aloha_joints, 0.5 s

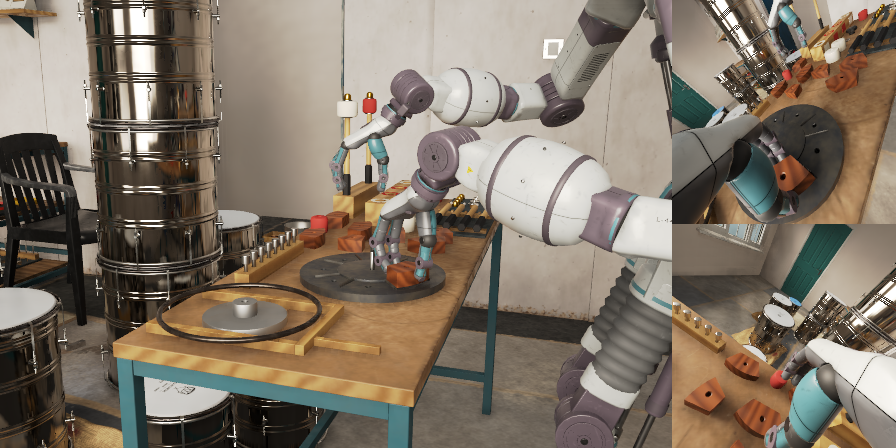R joints 36 51 -43 118 25 -70 48, 602 -222 135, 0 0 -100, 100 8 0, 80, tips 21 8 153, 30 108 155, 6 109 154. L joints -8 22 -11 131 22 -68 -8, 390 146 49, 0 0 -100, -86 51 0, 46, tips 22 -24 153, 29 -90 154, 6 -91 154. Torso joints 540. Camera 103 1283 390, 34 -91 -22, -94 -35 1
[-0.146, 0.385, -0.188, 2.290, 0.376, -1.180, -0.136, 0.39, 0.022, -0.024, 0.153, 0.029, -0.090, 0.154, 0.006, -0.091, 0.154, 0.627, 0.882, -0.750, 2.068, 0.440, -1.214, 0.830, 0.67, 0.021, 0.008, 0.153, 0.030, 0.108, 0.155, 0.006, 0.109, 0.154, 0.540]

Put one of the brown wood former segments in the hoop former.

[-0.149, 0.384, -0.192, 2.279, 0.370, -1.166, -0.140, 0.27, 0.023, -0.047, 0.148, 0.030, -0.075, 0.151, 0.006, -0.083, 0.152, 0.628, 0.881, -0.750, 2.067, 0.441, -1.214, 0.830, 0.67, 0.022, 0.008, 0.153, 0.030, 0.108, 0.155, 0.006, 0.108, 0.154, 0.540]
